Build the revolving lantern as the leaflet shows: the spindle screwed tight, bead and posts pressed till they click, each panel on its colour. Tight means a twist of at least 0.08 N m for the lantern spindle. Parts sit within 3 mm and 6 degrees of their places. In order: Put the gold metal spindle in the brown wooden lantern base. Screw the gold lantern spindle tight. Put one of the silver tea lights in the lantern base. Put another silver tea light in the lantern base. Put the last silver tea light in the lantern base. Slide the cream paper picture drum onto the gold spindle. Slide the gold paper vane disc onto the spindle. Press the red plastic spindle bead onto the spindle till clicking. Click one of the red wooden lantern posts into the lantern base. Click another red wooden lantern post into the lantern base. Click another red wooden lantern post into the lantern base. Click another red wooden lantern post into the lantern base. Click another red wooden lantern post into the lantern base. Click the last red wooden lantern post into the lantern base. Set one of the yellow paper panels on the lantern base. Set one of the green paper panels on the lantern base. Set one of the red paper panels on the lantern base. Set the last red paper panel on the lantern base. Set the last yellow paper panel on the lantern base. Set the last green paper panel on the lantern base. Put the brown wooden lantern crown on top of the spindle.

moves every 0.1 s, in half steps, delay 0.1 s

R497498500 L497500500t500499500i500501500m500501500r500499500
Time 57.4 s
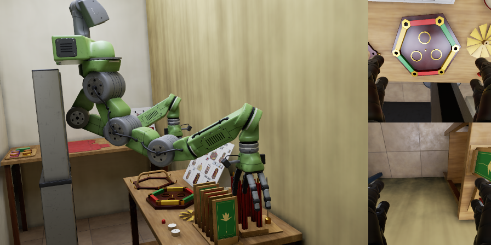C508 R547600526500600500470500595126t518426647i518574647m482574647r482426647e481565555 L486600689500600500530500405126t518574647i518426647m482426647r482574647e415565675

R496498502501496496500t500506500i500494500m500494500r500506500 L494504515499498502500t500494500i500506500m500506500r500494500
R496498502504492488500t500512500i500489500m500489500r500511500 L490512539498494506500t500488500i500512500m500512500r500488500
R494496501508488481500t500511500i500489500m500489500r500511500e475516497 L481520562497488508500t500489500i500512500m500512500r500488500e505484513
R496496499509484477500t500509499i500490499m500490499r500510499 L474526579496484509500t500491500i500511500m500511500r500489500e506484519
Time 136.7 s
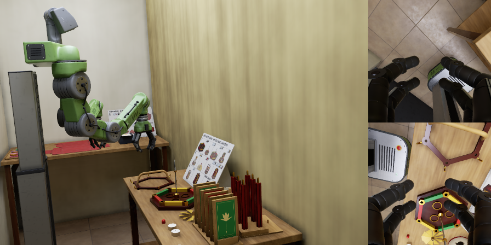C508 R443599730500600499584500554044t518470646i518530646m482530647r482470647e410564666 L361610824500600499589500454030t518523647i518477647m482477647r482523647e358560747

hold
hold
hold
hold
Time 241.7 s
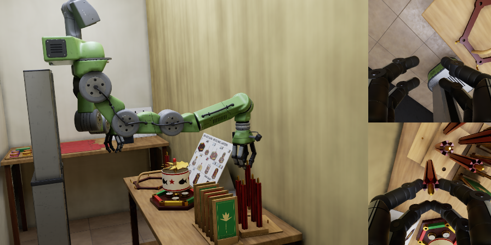C508 R558599620500600500425500434017t519486646i518518647m482506646r482496646e484548600 L395609781499600499589500453030t518523647i518477647m482477647r482523647e392560706

hold
R475498507
R450496519
R427498532500498500500
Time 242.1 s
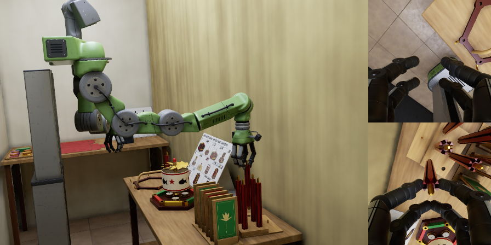C508 R555599621500600500425500434017t519486646i518518647m482506646r482496646e480550600 L395609781499600499589500453030t518523647i518477647m482477647r482523647e392560706

R414500540
R405502546500498500500
R405500549500496503500
R404498547500496503500
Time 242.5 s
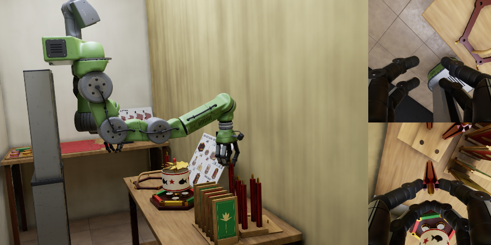C508 R537599630501600500426501433017t519486646i518518647m482506646r482496646e466557602 L395609781499600499589500453030t518523647i518477647m482477647r482523647e392560706

R404498543
R405500541500498503500e437502500 Le500502500
R408500541500496503500e440494499 Le500504500
R406498544
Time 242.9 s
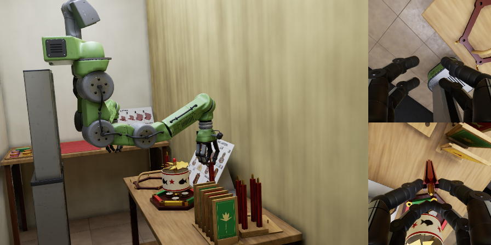C508 R517598640501600501427501431017t519486646i518518647m482506646r482496646e451559602 L395609781499600499589500453030t518523647i518477647m482477647r482523647e392560706

R406496547500496503500
R405496549
R404500547499496502500
R402500549
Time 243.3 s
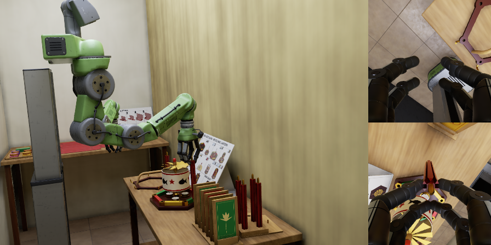C508 R497598650500600501429501430017t519486646i518518647m482506646r482496646e441560601 L395609781499600499589500453030t518523647i518477647m482477647r482523647e392560706

R403500552500496503500
R408500555
R413498562502496501500
R414498567502494501500
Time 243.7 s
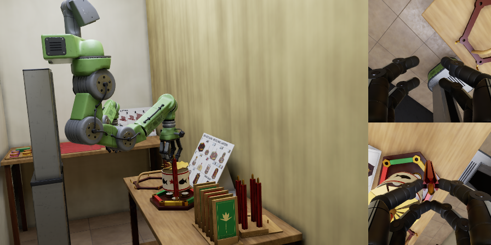C508 R477598662500600500431500428017t519486646i518518647m482506646r482496646e434561603 L395609781499600499589500453030t518523647i518477647m482477647r482523647e392560706

R418498572500494503500
R427498581501494503500
R436500585502492501500
R453502582503492499500
